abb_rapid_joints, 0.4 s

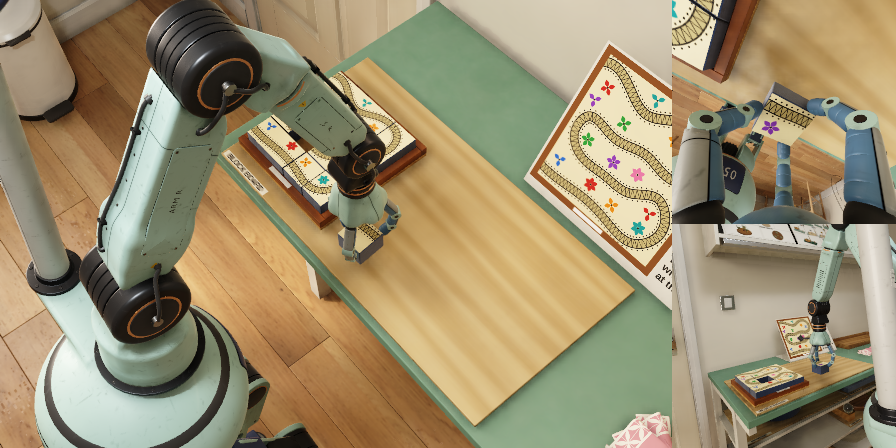R joints 5 15 131 2 25 80, 337 -28 88, 0 0 -100, 6 -100 0, 58, tips 0 -35 146, 33 19 146, -33 19 146. Torso joints 265. Base. Camera -105 -651 1345, 28 45 -85, 78 -62 -7
MoveAbsJ [4.6,15.4,131.4,1.9,24.5,80.4], vmax, fine, tool0;
g_MoveTo 58.3;
Set_thumb [0.0,-35.2,145.9];
Set_index [33.4,18.7,146.2];
Set_middle [-33.0,18.5,146.1];
Set_torso [265.4];
Set_base [0.0,0.0,0.0];

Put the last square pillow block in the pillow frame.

MoveAbsJ [2.6,11.3,129.7,1.2,30.8,74.0], vmax, fine, tool0;
g_MoveTo 43.8;
Set_thumb [0.0,-25.4,142.9];
Set_index [15.4,12.7,141.2];
Set_middle [-15.2,11.3,140.4];
Set_base [-0.2,0.1,0.0];
